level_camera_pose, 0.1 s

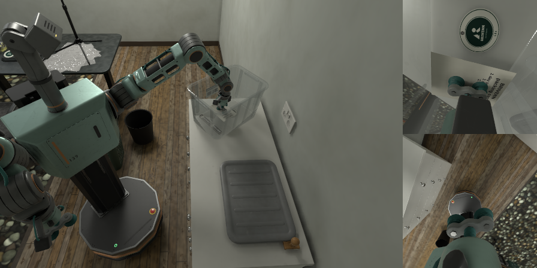R -344 603 202, 0 100 0, -67 0 -74, 40. L 140 928 987, -1 100 0, 63 1 -78, 0. Camera 1853, 2 76 65, 100 -2 0
R414651300500600500433500426040 L535732497499600500563501422000

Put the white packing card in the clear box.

L535742497500600500563500422000
